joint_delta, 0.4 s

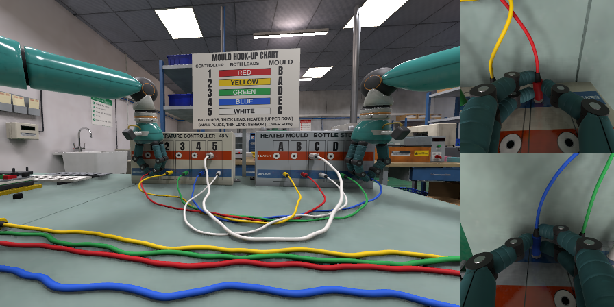R joints 104 74 -65 80 90 -88 -64, 621 -337 46, 12 0 -99, -8 100 -1, 4, tips 0 -13 144, 12 8 146, -12 9 146. L joints 109 67 -70 78 90 -88 -61, 636 280 48, 12 0 -99, 12 99 1, 5, tips 0 13 145, 12 -9 146, -12 -9 146. Torso joints 354. Base. Camera 180 6 124, 100 6 -5, 6 -100 0

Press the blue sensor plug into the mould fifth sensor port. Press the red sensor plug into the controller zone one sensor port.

R504486499473494501487496t500524487i500483491m500481491 L503487499476495502490495t500477488i500518491m500519491 B500500500
